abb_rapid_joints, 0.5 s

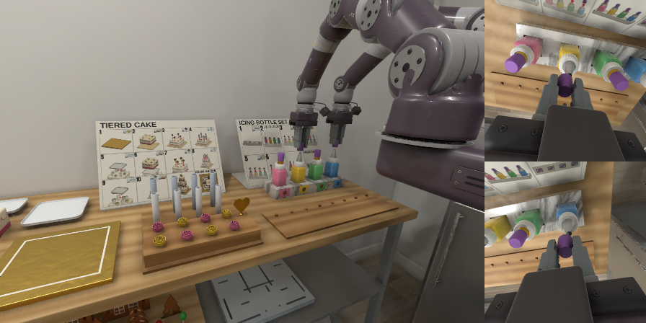R joints -8 39 23 72 0 45 7, 531 -119 197, 0 0 -100, 2 -100 0, 23. L joints -15 49 6 80 0 45 17, 529 60 194, 0 0 -100, 3 -100 -1, 23. Torso joints 838. Base. Camera -160 608 376, 87 -39 -29, -40 -92 3
T_ROB_R: MoveAbsJ [-8.4,38.9,23.4,72.3,0.3,45.4,6.8], vmax, fine, tool0;
T_ROB_R: g_MoveTo 22.9;
T_ROB_L: MoveAbsJ [-15.5,48.9,6.4,80.2,-0.3,44.6,17.3], vmax, fine, tool0;
T_ROB_L: g_MoveTo 22.9;
Set_torso [837.9];
Set_base [0.0,0.0,0.0];

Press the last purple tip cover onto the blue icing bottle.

T_ROB_R: MoveAbsJ [-7.5,40.6,22.8,70.7,-0.1,45.8,6.2], vmax, fine, tool0;
T_ROB_R: g_MoveTo 0.2;
T_ROB_L: MoveAbsJ [-16.2,50.1,5.7,78.2,-0.1,45.8,17.9], vmax, fine, tool0;
T_ROB_L: g_MoveTo 0.4;
Set_base [0.0,-0.1,0.0];
